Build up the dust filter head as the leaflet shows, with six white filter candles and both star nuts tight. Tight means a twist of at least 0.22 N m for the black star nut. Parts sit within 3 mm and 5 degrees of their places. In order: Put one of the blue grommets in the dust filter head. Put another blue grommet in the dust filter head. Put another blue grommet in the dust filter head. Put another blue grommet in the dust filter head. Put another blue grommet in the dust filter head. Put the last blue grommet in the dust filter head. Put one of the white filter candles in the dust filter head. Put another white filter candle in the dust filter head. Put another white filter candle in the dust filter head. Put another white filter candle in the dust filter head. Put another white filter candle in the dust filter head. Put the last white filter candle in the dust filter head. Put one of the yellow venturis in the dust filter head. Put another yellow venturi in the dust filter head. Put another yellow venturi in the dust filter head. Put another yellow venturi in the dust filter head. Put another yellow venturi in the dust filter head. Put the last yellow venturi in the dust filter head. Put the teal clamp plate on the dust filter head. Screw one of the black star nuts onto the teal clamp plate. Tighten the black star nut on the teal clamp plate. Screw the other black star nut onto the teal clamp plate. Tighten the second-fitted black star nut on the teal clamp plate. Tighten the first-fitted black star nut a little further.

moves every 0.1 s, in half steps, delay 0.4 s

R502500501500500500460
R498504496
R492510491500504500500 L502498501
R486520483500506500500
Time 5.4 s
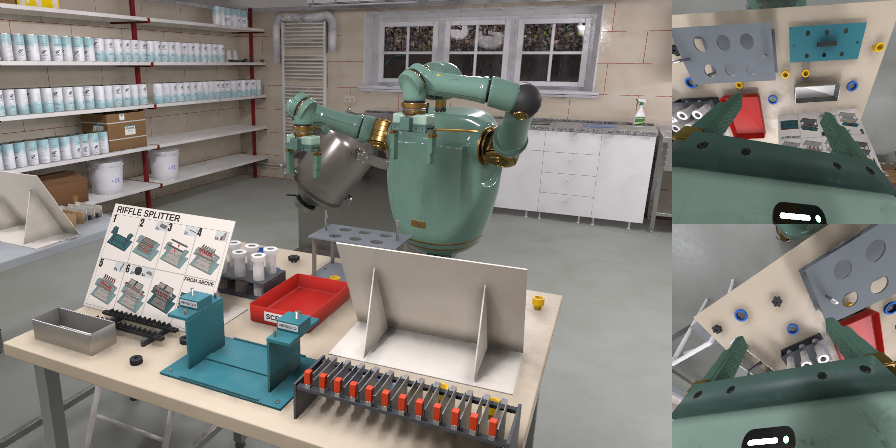C516 R473593712500600500574500433110e467546784 L553570648500600500575500433110e623527635

R479530475500510500500
R471542466500514500500
R463554457499516502500
R458560450499516502500
R457558449499516502500
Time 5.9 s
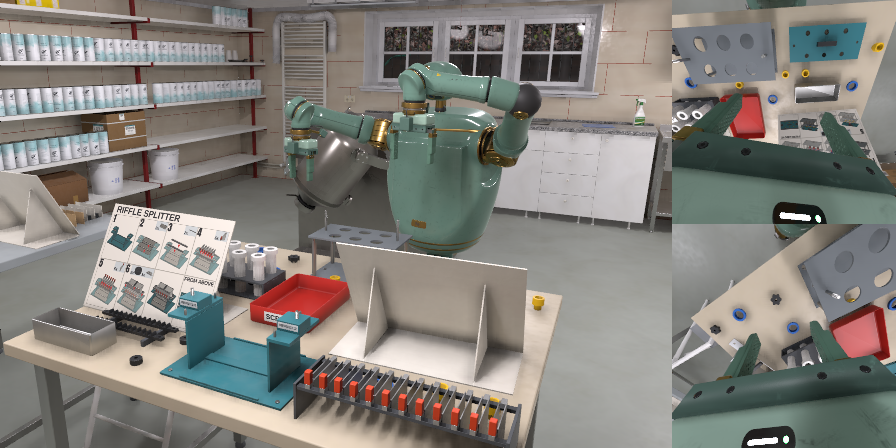C516 R471597709500600500572500431070e467547782 L553570648500600500575500433110e623527636

R457558452499518502500
R457558454499518502500
R462564458499518502500
R469568462499518502500
R477574468497518500500
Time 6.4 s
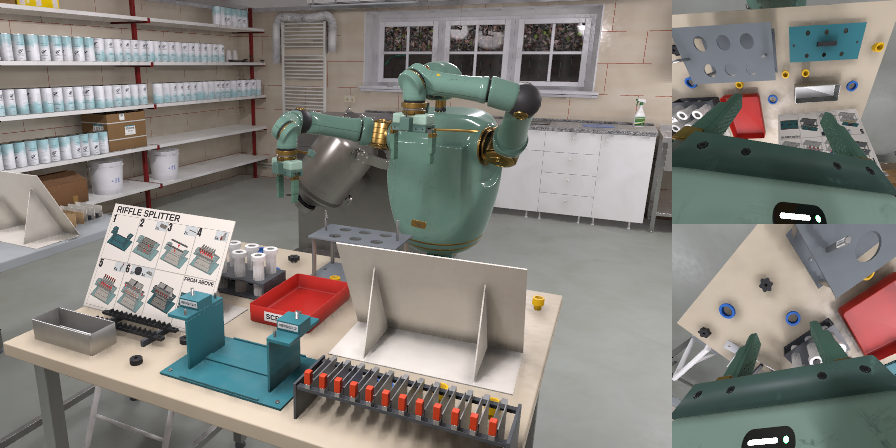C516 R460612697500600501561500420070e467554770 L553570648500600500575500433110e623527636

R482582478497518500500
R490582487499514502500
R496576492499510502500
R499564494499506502500 L502500501
R498552496499504502500
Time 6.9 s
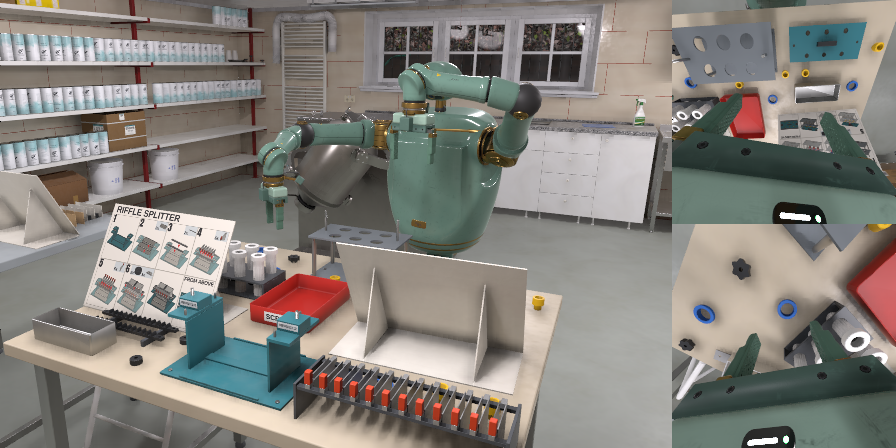C516 R451631686501600501546500411070e469565756 L553570648500600500575500433110e623527636

R497538497
R498526499499500502500
R500514500
R500504500
hold
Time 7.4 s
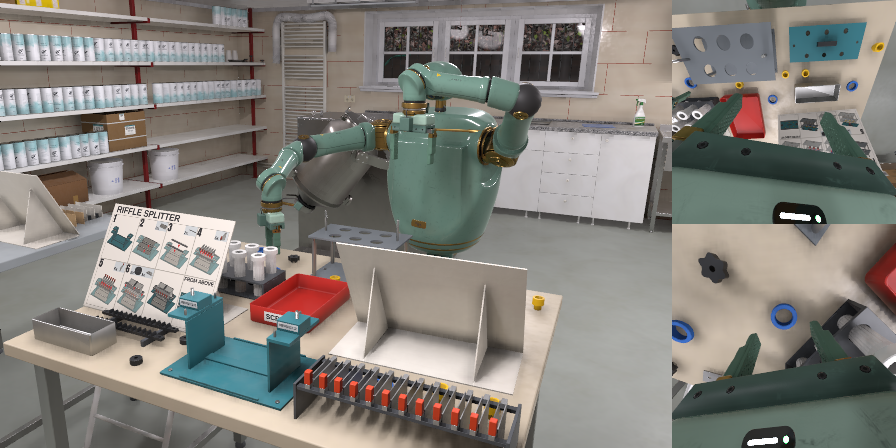C516 R450650684501600501539500408070e472576751 L553570648500600500575500433110e623527635

hold
R500498500
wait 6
R502512501
R500526503
R500538503
R499542502
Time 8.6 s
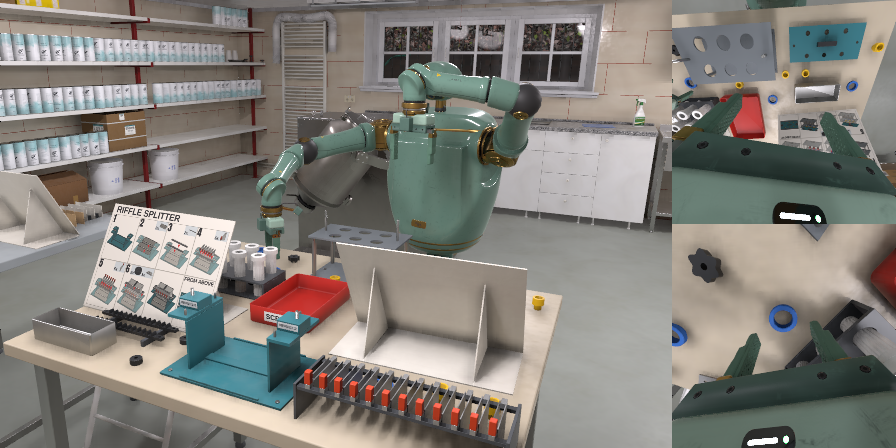C516 R449653684500600500539500408070e472579750 L553570648500600500575500433110e623527635

R499540502
R500532500
R502522501
R500512500
R499506502
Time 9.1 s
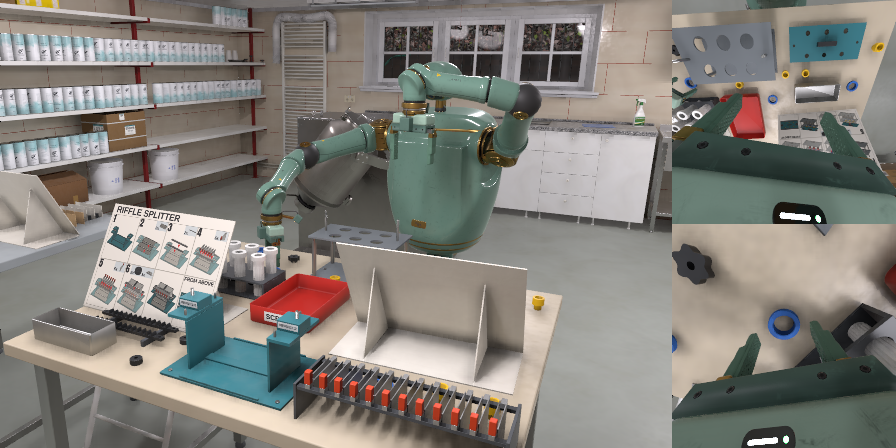C516 R449661684500600500539500408070e474583749 L553570648500600500575500433110e623527635

hold
hold
R502498501500500500495
hold
R500498500500500500495
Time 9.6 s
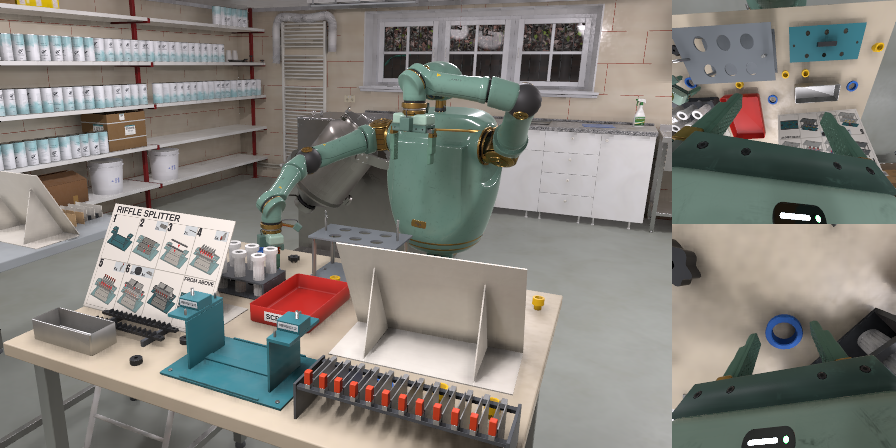C516 R449666684500600500539500408070e475587747 L553570648500600500575500433110e623527635

hold
R503500500500500500495
R502500501
R500500500500500500495
R500498500
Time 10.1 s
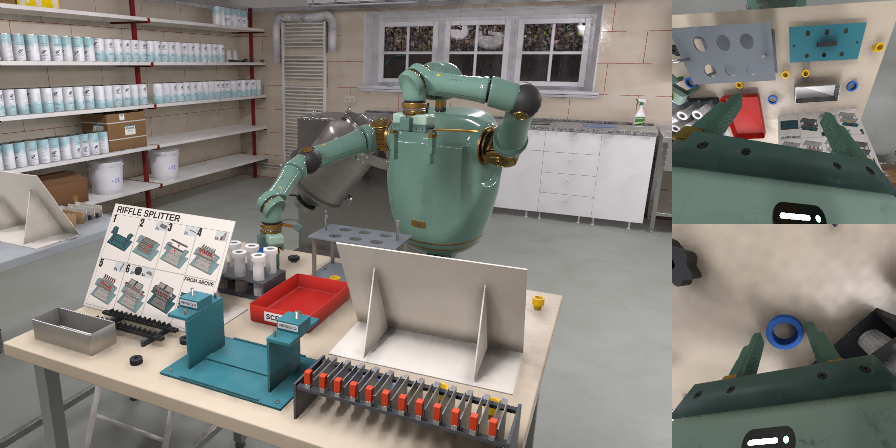C516 R449666685500600500539500408060e475587747 L553570648500600500575500433110e623527635

R502498501500500500495
hold
R500500500500500500495
hold
R502498501500500500495
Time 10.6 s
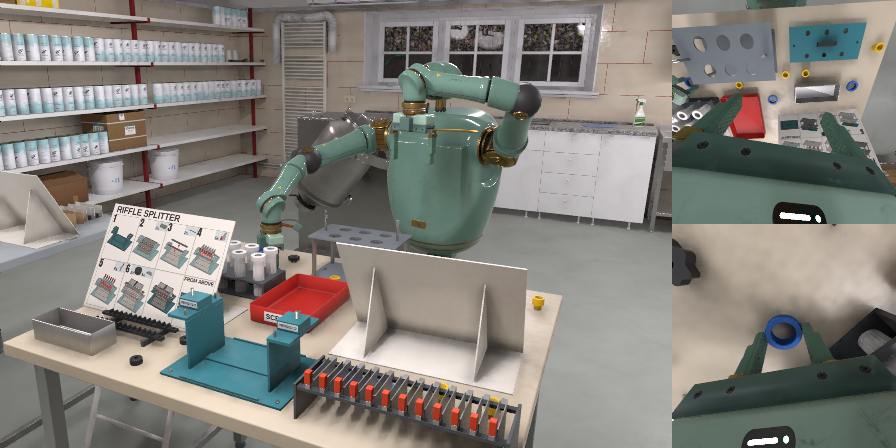C516 R449666684500600500539500408050e475587747 L553570648500600500575500433110e623527635

R502498501
hold
R500498500
R502490501
R502478501
